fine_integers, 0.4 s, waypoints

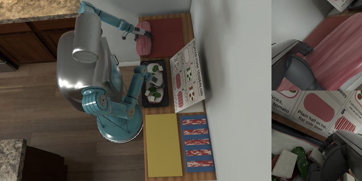R 372 3 884, 0 0 -100, 86 -51 0, 16, tips 17 25 107, 17 68 108, 7 43 66. L 332 430 862, 27 -6 -96, -95 16 -28, 96, tips 16 21 118, 22 -111 121, 2 -107 122. Base. Camera 288 -636 2367, -4 39 -92, 99 -11 -9
37172,253,88366,-27241,-15583,-19,1564,1693,2478,10657,1725,6755,10777,650,4327,6633,33221,42983,86174,-19040,22556,-3298,9600,1626,2068,11777,2177,-11114,12075,232,-10655,12167,0,0,0

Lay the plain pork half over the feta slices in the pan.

37167,216,90293,-27241,-15587,10,86,1691,2975,10531,1814,6065,10570,650,4427,6433,33212,42973,86357,-19037,22553,-3267,9600,1398,1616,11922,2207,-10785,12200,265,-9371,12229,-13,-23,-1
